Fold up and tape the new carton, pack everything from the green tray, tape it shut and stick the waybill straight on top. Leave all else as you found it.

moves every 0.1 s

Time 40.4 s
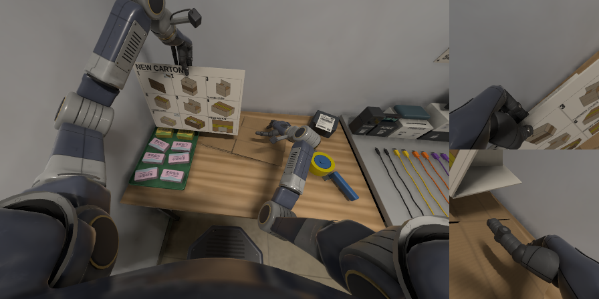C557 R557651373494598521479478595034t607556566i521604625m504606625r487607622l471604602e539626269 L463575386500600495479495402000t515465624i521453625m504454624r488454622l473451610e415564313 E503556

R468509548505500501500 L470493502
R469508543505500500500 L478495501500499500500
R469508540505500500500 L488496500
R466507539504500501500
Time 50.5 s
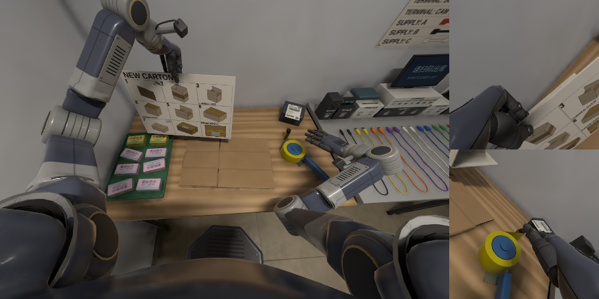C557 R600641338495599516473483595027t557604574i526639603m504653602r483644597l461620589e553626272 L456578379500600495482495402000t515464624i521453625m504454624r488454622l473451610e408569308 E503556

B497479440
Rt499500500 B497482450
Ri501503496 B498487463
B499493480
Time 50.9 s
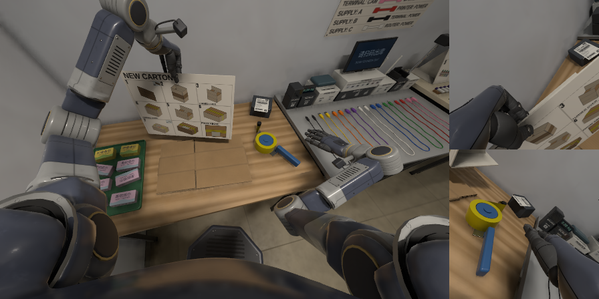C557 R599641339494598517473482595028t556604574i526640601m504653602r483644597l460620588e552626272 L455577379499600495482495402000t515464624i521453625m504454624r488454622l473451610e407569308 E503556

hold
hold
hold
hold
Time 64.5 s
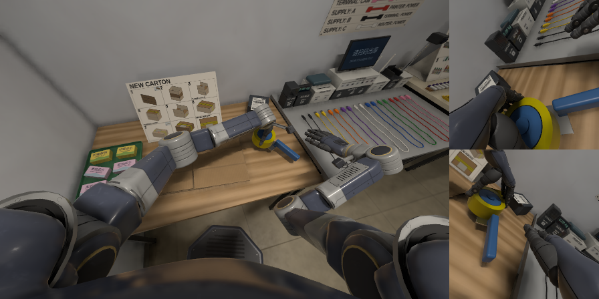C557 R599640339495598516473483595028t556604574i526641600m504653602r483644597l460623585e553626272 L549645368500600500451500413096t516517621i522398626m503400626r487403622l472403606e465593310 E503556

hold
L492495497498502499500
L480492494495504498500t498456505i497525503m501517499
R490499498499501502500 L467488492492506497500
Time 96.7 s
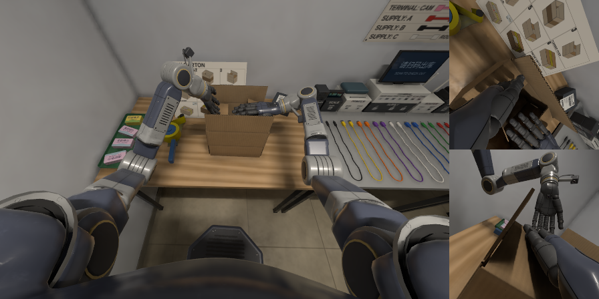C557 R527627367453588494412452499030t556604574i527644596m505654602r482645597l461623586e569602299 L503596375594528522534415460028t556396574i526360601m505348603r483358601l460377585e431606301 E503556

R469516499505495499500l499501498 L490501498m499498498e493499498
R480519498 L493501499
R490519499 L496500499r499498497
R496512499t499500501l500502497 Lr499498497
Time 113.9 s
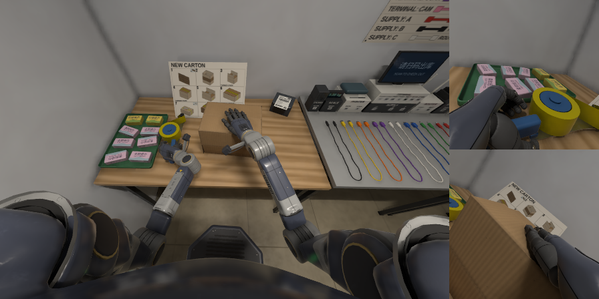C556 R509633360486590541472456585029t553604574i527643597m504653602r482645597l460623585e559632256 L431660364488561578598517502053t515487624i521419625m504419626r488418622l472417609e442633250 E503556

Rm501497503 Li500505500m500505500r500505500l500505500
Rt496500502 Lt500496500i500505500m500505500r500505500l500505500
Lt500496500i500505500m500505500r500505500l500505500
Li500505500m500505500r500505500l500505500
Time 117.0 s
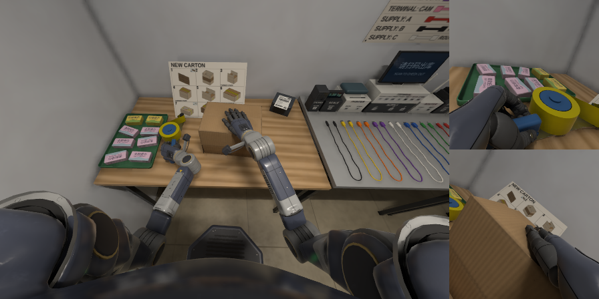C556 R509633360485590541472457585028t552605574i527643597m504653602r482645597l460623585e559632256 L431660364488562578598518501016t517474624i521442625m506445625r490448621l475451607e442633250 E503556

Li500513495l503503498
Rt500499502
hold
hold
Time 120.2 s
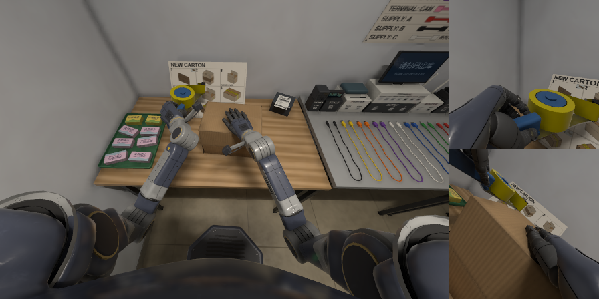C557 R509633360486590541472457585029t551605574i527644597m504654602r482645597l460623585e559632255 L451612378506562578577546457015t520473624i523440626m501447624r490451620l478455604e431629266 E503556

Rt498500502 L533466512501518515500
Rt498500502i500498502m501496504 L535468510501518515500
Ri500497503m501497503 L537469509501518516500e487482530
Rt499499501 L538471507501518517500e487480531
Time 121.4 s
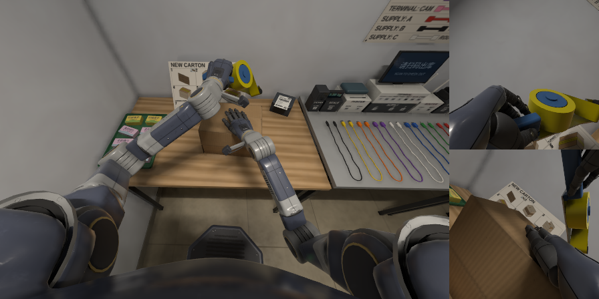C557 R509633360485590541472456585028t552605574i527643597m505653602r482645597l460623585e559632255 L503582386511569572475572435015t520473624i523440626m502447624r490451619l478455604e423600304 E503556

Rt499499501i499498503m500497504r500498501 L541485495504516518500e505466523
Ri499499502 L541486494504516518500e509465522
Rm500498503 L541486493505516518500e512464520
Rt501499502i500499501m500497504r500499501 L540486492505516518500e512463517
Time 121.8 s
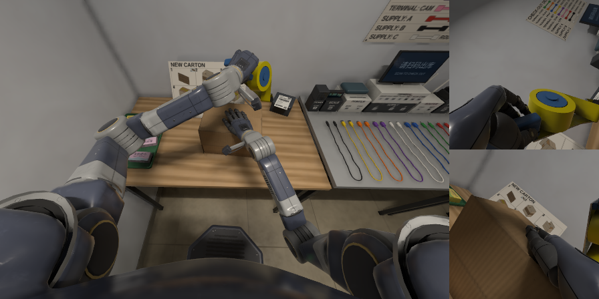C557 R509633360485590541472456585029t551605574i526644597m504654602r482644597l460623585e559632255 L521576384508568573441562449015t520473624i523440626m502447624r490451619l478455604e427583314 E503556

Rt503498502i500497503m500497503 L540486492504517518500e515461515
Rt502499502m500496504r500500501 L538487491504517518500e515460512
Rt500499501i500499501m500497502 L536488490504517518500e518458510
Ri500499502r500499502 L534490489504518518500
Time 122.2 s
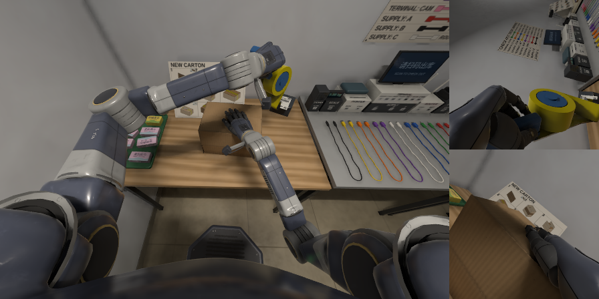C557 R509632360485590541472456585029t552605574i527644597m505654601r482645597l460623585e559631255 L538571380508566574414543471015t520473624i523440626m502447624r490451619l478455604e434564320 E503556

Rt499500501m499496503 L533491489503518518500
Rt501499502i500499502 L530492489502518518500
Ri499496504m499497504 L527495488501519518500
Rt499499502i499495505m500498503r500498502 L523499487500520517500
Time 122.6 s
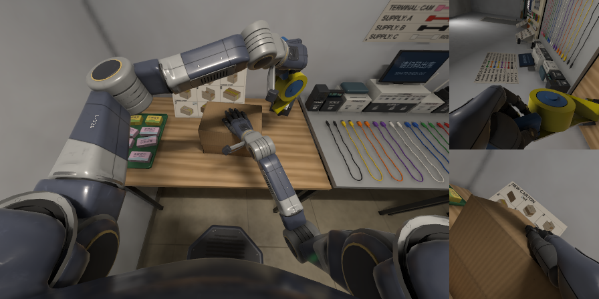C557 R509632360486590541472457585029t552605575i527644597m504653601r482645597l460623585e559632255 L551569376510568573401516498015t520473624i523440626m502447624r490451619l478455604e444549320 E503556

Ri499494506m500497503 L520502487500520517500
Ri499495505m500496504 L516507486499521516500
Rt499500500i500499500m500496504 L512513483497522516500
Ri500500499 L507518483496520515500
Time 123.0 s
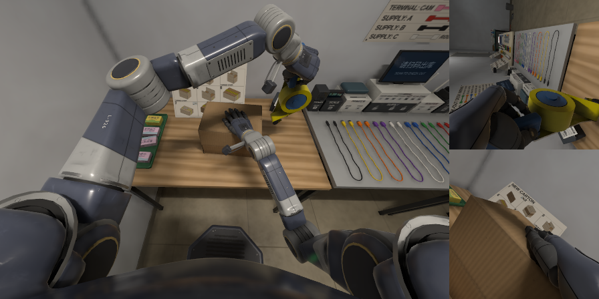C557 R509632360485590541472456585028t551604575i527643598m504652602r482644598l460623585e559632255 L558574369514573566405491530015t521473624i523440626m502447624r490451619l478455604e455548320 E503556

Rt500501499i500500499r499499501 L503518486496516511500
Ri500499499 L501514491497510507500e509505499
Ri500499499m499497504 L499506496499505503500e505501500
Ri500499498 Le500500500
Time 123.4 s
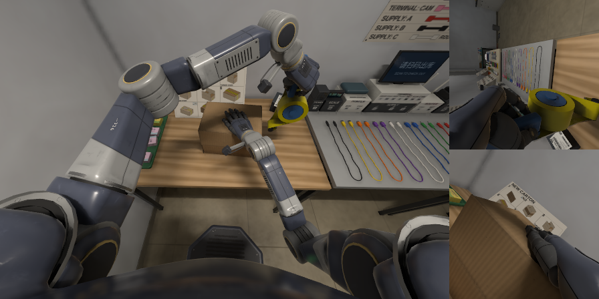C557 R509633360486590541471456585028t551605575i527644597m504653602r482645598l460623585e558632255 L559580366516577562411484542015t521473624i523440626m502447624r490451619l478455604e459551320 E503556

Rt503500500i500500497r500499501
Rt504499500i500498499 L499498499499499499500
Ri500500497
Rt501499501i500500501m500496505
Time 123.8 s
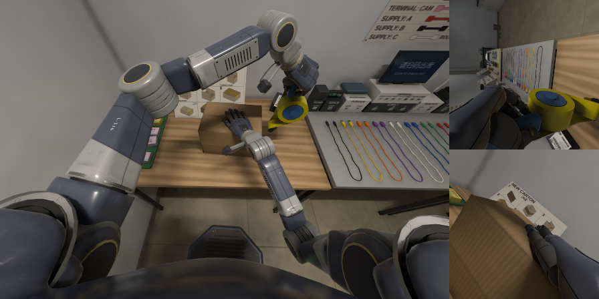C557 R509633360485590541472457585027t553606573i527643594m504654601r482645597l460623585e558632255 L558580366516578561410485542015t521473624i523440626m502447624r490451619l478455604e459551320 E503556

Rt502498502i500500502
Ri500499503
Rt504497502i500498504m499495505 L498499499
Rt505497502i500499501r499498502
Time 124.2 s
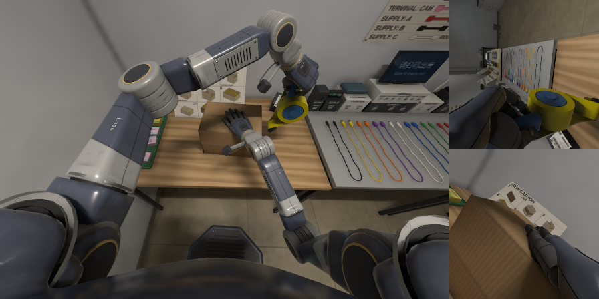C557 R509633360485590541472456585028t553605574i527643596m505654602r483645597l460623585e558632255 L558580366516578561410485542015t521473624i523440626m502447624r490451619l478455604e459551320 E503556

Rt505497502i500499502
Rt505497502r499498502
Rt505497502r500498503
Ri500500501 L497499499
R499508498t505497502 L490506501500500501500
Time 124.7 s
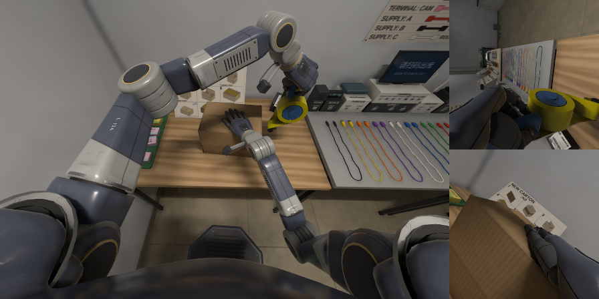C557 R509633360485590541472456585029t555605574i527644597m505653602r483645598l460623585e558632255 L558580366516577561410485542015t521473624i523440626m502447624r490451619l478455604e458551320 E503556

R499509498t505497502r499498502 L481514504501500502500
R499510498t505497502i499498503m498496504r499499501 L477512504501500503500
R499511498t505496502i499497504 L477506503501500504500e485499501
Rt506496502r499498502 L483502501501500505500e492493500
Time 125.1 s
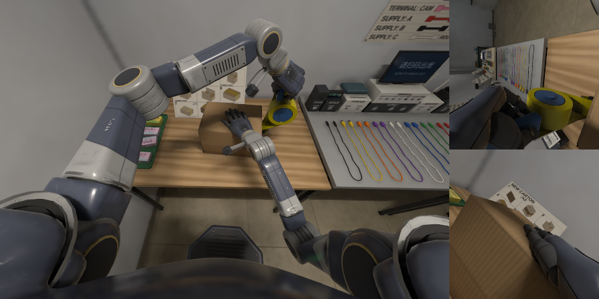C557 R509633360485590542472456585030t556604575i527644597m505654602r482645597l460623585e558632255 L549585368512577562411480542014t522472624i523439626m502447624r490452619l478456603e452553321 E503556

R500510498 L488501501500500507500l501502498
Rt504497501i500499500m498496505 L492501501500500508500t495463483r500504497
Ri500496504 L493502501501500508500m503510494r500504498
Rt503498501i500500499 L493502500501500507500t492464484r500503498
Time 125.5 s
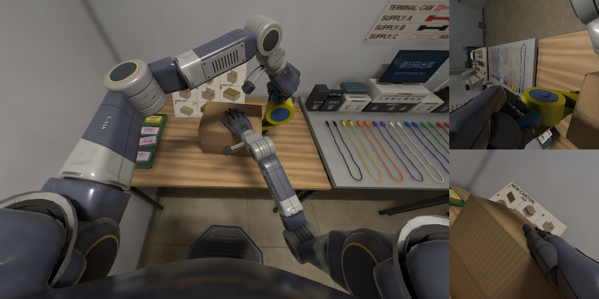C557 R509633360485590542472456585031t557603575i527643597m505654602r482645597l460623585e558632255 L546586368506578562414473542013t525472624i522437626m502449623r489456616l479458601e452550321 E503556

Rt503498501i499496503 L494501501501499507500i499519493
Rt503499501i500500498 L495501501501499506500t489465485r500502498
Ri500500498 L495502500501500506500
Ri500500498
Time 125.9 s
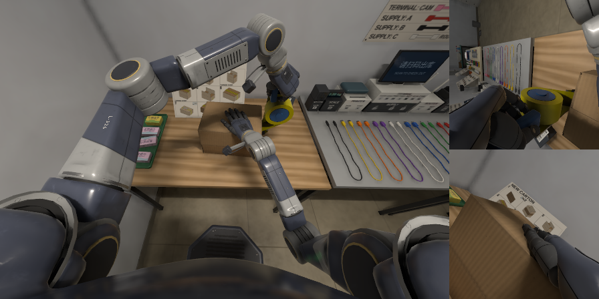C556 R509633360485590542472456585031t559603574i527644597m505654602r482645597l460623585e558632255 L545586369503578563415469542014t526471624i522436626m503448623r489458615l479458601e453549321 E503556

Rt500499501i500499498m498496504
Rt499500501i500497501
Rt498500501i500499499r499498503
Rt499500501i500500497 L495500501
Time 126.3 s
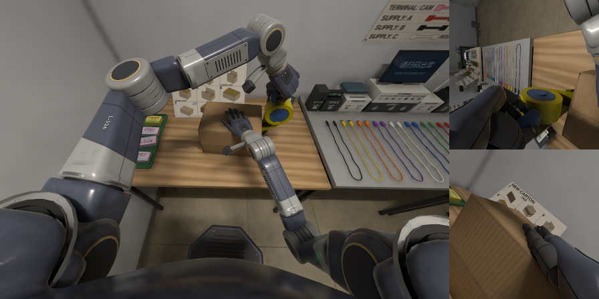C556 R509633360485590542471456585030t558603574i527643595m504654601r482646597l460623585e558632255 L545587369503578563415469542014t526471624i522436626m503448623r489458615l479458601e453550321 E503556

Rt498500502m498495505 L492500502500503504500
Ri500500499r500498502 L489498503499507505500
Rt497500502i500500503m498495506r500497503 L490495503499505505500
Ri500500503l501500500 L493491502500502505500
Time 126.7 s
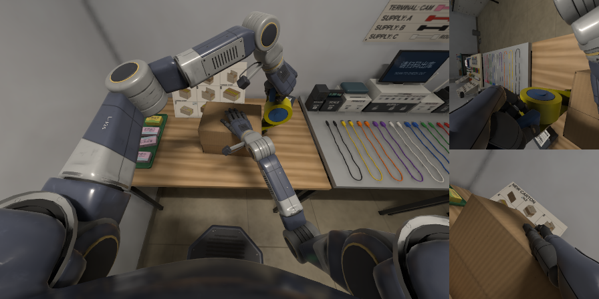C557 R508633360485590541471456585030t557604574i527644594m504654601r482646596l460623585e558632255 L544586369507579561418470549014t527470624i522435626m503448623r489458615l479458601e452551321 E503556

Rt499499502i500498504m499494506r500497503 L494486501
Rt498499503i500497504m499494506r500496504 L494481500
Rt497499503i500499502m499494506 L494479500
Ri500499502 L494478500
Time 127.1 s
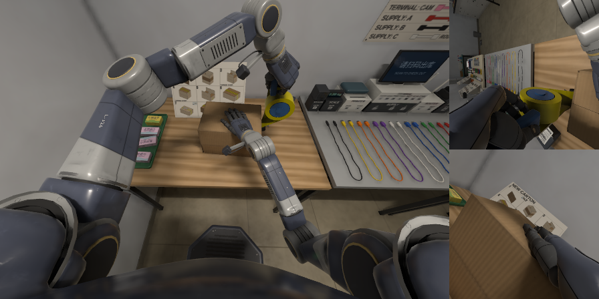C557 R508633360485590541471456585030t557603574i527644596m504654601r482645597l461623585e558632255 L543578369508579561418470549014t527470624i522435626m503448623r489458615l479458601e453547320 E503556

Rt497500502m499494507 L494477501501499504500e507481496
Rt497500502l499500500 L492478501501499503500
Rr500497504 L489483501
Rt496500502 L486490502500500503500
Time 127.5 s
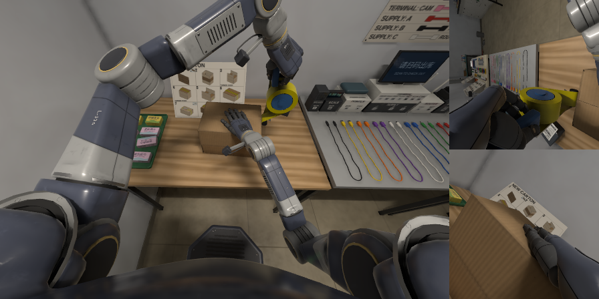C556 R508633360485590542471456585030t556603574i527644596m504654602r482645597l460623585e558632255 L542570370509578561418471549014t527470624i522435626m503448623r489458615l479458601e453543320 E503556

L480497502500500501500
R501508499 L476502503500499500500
R501498499t496500502i500498502r501497503 L475503503500499499500
R499488495t496501502 L476504504499500500500r500502499
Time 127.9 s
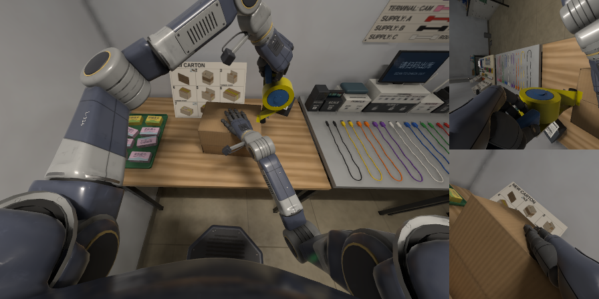C556 R509632360486590540471457585029t554603576i527643597m504653603r482644598l460623585e558632256 L535568370516577561416478549013t527470624i522435626m503448623r489458614l479458601e443546320 E503556

R491487474497500499500t499501500i500499501 L480506504499500502500r500504497
R483492453t502500498i500501499m500499501r500501498 L487505501500500502500r501506495
R483499450t503500499m501504496r499502497 L493499497500500500500t491465484i498518493m502511493r501510492
R486505458m501505495 L494497496500500499500t492464484i497517494r501512492l501502499
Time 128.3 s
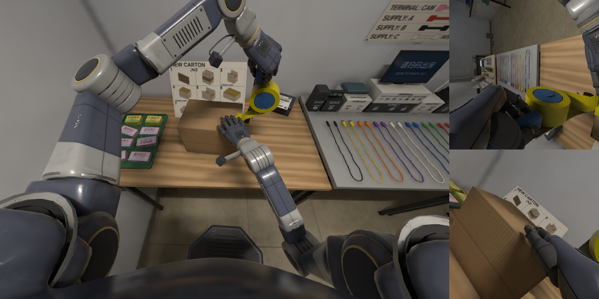C557 R504629344486591538471459586027t554604575i527643597m504649607r483643599l460623585e557633246 L529570371516578560415479549014t524471624i524437626m503447624r489455616l479458601e438548319 E503556

R492513474t502500499m501504495 L494498498e494500499
R497518489r500501500 L495499500500500499500e495500499
R499513497m500501499 L497500501e496501499
Rm501498503r501499502 L499499500499500499500
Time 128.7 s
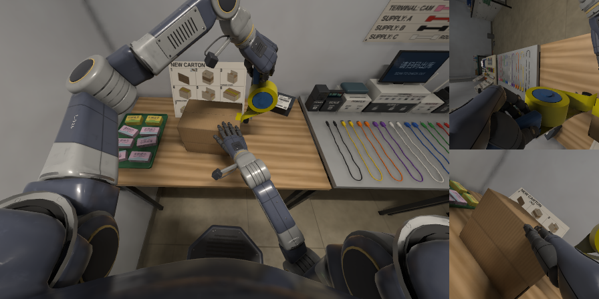C557 R502633338486591540471458586032t556604574i527646594m504657598r482647594l460624584e556633237 L527570372517578561415480549014t524471624i524437626m503447624r489456616l480459601e436548319 E503556

Rl501499501
R500506499i500497504m501498503l501499502
Ri500496505m501497503
Rr500497503l500498502
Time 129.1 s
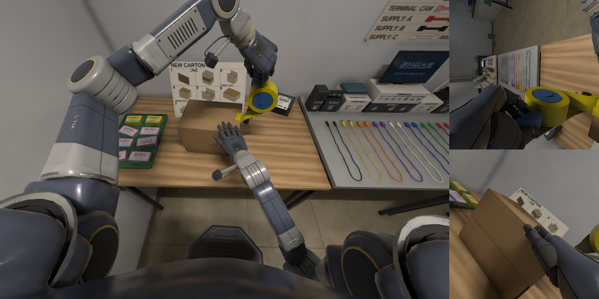C557 R502634338486590541471457585032t556604574i527646594m504656599r482647595l460624584e556633236 L527570372517578560415481549014t524471624i524437626m503447624r489456616l480459601e436549320 E503556

Rm501496504r500497504l501497503 L496498500501498499500
Ri500496505m501496505r500496504 L492496501503496499500
Ri500496505m500497503r501495505l500499501 L487494501503496498500
Rm500495504r500497503 L483493500501498496500
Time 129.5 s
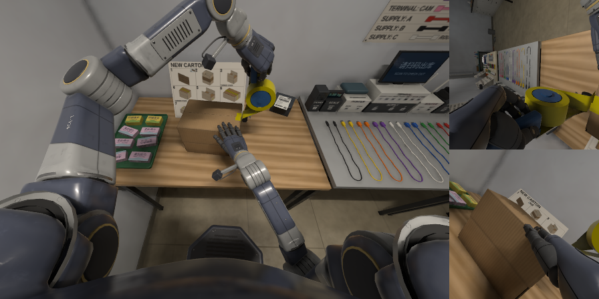C557 R502633338486590541471456585030t556604574i527644596m504655601r482646596l461622585e556633236 L524569373515576563413480545014t524471624i524437626m503447624r489456616l480460601e432549319 E503556

Ri500495505m500497502r501496504 L479495501499499495500
Rm501495504r501496505 L476498502499500494500e478510495
Ri500496504m501497501 L474501503499500493500e475514493
Rm501497502 L472502503499500493500e475516492
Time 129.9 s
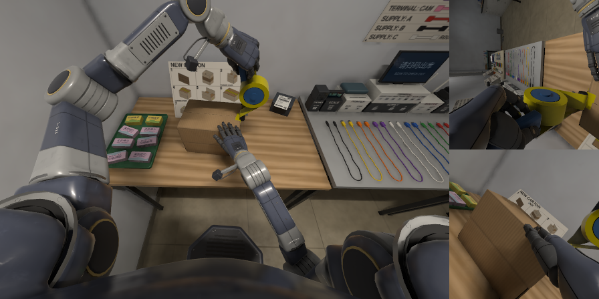C556 R502633338486590542471456585030t556604574i527644596m505654601r483645597l460622586e556633236 L514568374522575562411489544014t525471624i523437626m504448623r489458615l480460600e422553316 E503556

Rm500499499r500496504 L472502502499500494500e478515492
Rm500498500l500500499 L473502502500500496500e480512492
Rm500496503 L475502502500500498500
Ri499495505m500497502r500495505 L477502503500500499500r501506496
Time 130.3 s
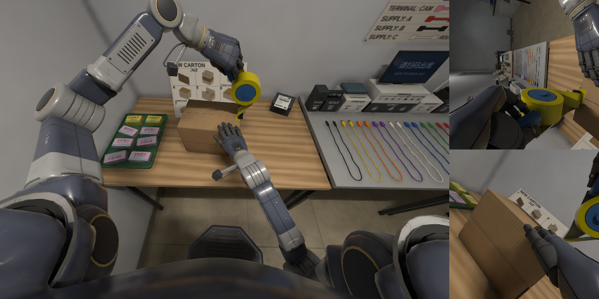C556 R502633338486590541471456585030t556604574i527644596m505654599r482645597l460623585e556633237 L503568375529573562411497545014t526471624i523437626m504449623r490460613l480460600e413560313 E503556

Rl500500501 L483503502499500499500
Rr501495506
Ri500495506m500498503
Ri500494506
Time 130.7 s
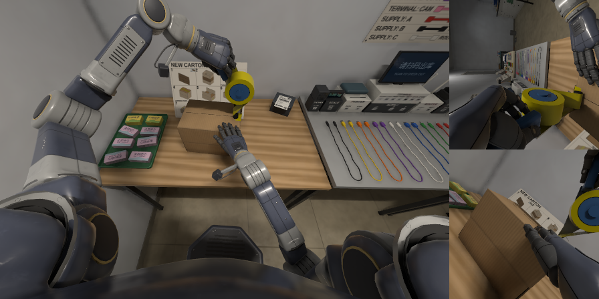C556 R502633338486590541471456585029t556604574i526644596m504653599r482645597l460623585e556633237 L499569376531572562410500545014t526471624i523437626m504448623r489460614l480460600e411562311 E503556

Ri500494507m500498504
L499501500500501504500
Rm500497504 L496500500499504507500
Rm501497504 L491500500499504508500
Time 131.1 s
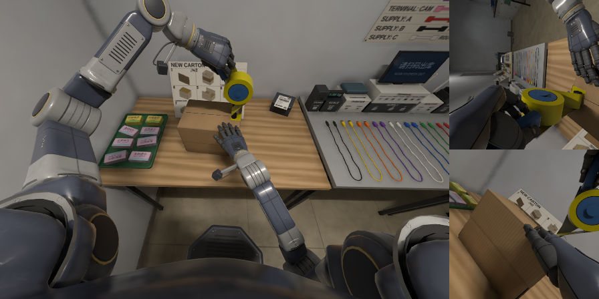C556 R502633338486590541471456585029t556604574i527644597m504653601r482645597l460623585e556633237 L497568376529574561412497547014t526471624i523437626m504448623r489460614l480460600e411560312 E503556

Rm501497504 L484500501499502507500
L475500502500500505500e491492495
Rm500497505 L469501503
L465502503499500501500
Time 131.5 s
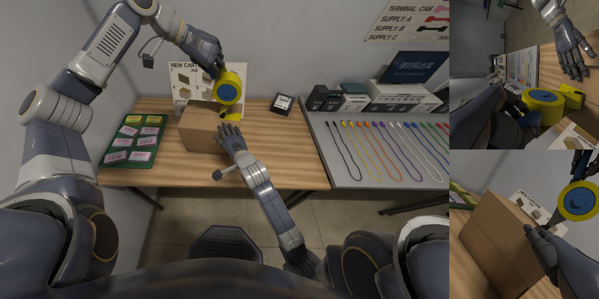C556 R502633338486590542471456585029t556604574i527643597m505654601r482645598l460623586e556633237 L487568377526575560413492548014t526471624i523437626m504448623r489460614l480460600e407558310 E503556

Rm500497504r501495505 L463503504499500500500
L463504504499500500500e487505491
Rm500498503 L462504504499500500500e487504490
Rm500497504 L471503503500500500500e490503492
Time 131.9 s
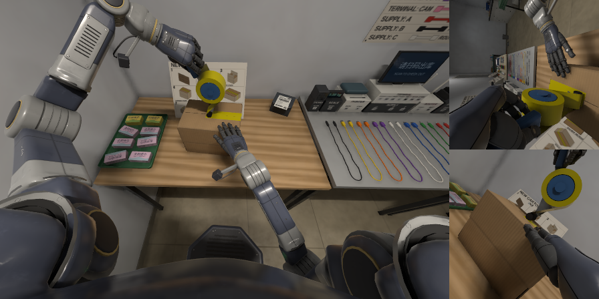C556 R502633338486590542471456585029t556604574i527643597m505653603r482644598l460623586e556633237 L471568378528575560413494548014t526471624i523437626m504448623r489460614l480460600e401561305 E503556

Rm500498502 L486503501e496501497
Rr501496504 Le500499500
Rm500497503e501501505
Rm500498501
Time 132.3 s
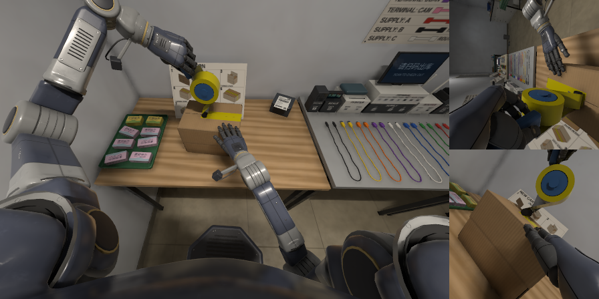C556 R502633338486590542471456585029t556604574i527643597m505653603r482644598l460623586e556633236 L467569378528575560412495548014t526471624i523437626m504449623r489460614l480460600e400562304 E503556

hold
R500503499i500496504m500498501
R501494499m500498501
R493483498491499500500m500499500r501497504
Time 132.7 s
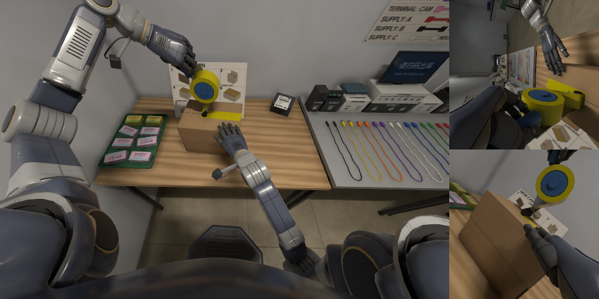C556 R502632338486590540471457586027t556604574i527641599m505651605r483642600l460623586e556633238 L467568378528575560412495548014t526471624i523437626m504449623r489460614l480460600e400562304 E503556

R478473495483497501500m500500498r501498503
R462469494478496501500i500502498m500503495r500503497
R450471496478497501500i500504496r499504496
R442474500479497501500
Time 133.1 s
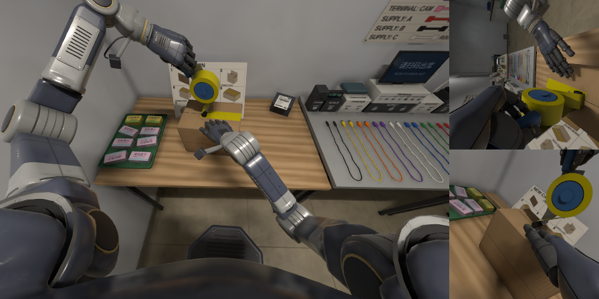C557 R486620335484598513468482593026t556604574i527641599m504650607r483643600l460623586e553626272 L467568378528575560412495548014t526471624i523437626m504449623r489460614l480460600e400562303 E503556

R432477507480497501500r499502498
R425480514480497502500i500501499r500501498e449448553
R433484516482497502500r500502498
R447489517485498502500
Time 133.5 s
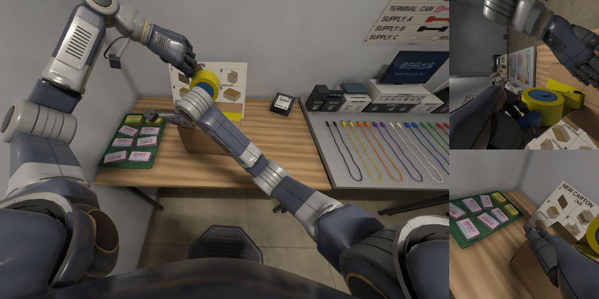C557 R456612338483597482463511592028t556604574i527644597m504650606r483644599l460623586e532605295 L467568378528575560412495548014t526471624i523437626m504449623r489460614l480460600e400562303 E503556

R454492518487498502500r500501498
R463501515491499502500r500502498 L503500499
R475514510497500502500 L502496499
R488525505r500501498 L502493499
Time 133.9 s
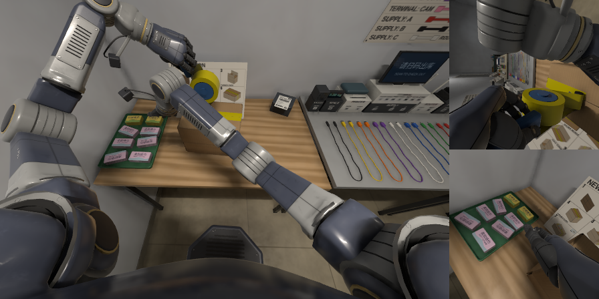C557 R439612343483593466461525589028t556604574i527644597m504650606r483645598l460623586e519591298 L467568378528575560412494548014t526472624i523437626m504449623r489459614l480460600e401561303 E503556

R498530502r500502498 L503491499
R505523500 L503491498
R510509499r500501498 Le500493501
R515501499r499502498 L507497497
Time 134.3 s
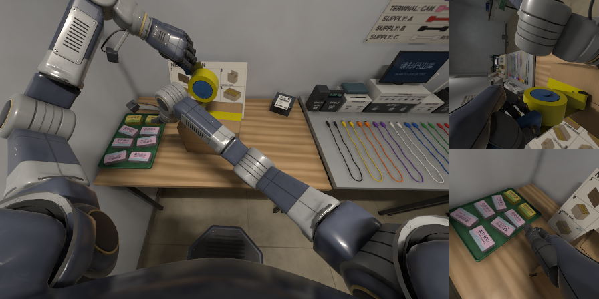C557 R439621344482593468461523589028t556604574i527644597m504650606r483645598l460623586e521596296 L468565378527576560413493548014t526471624i523437626m504448623r489458615l480460600e401558303 E503556

R521500498 L514498496
R526500497 L522499495
R529500496l500500499 L525498496
R529500496 L526498495
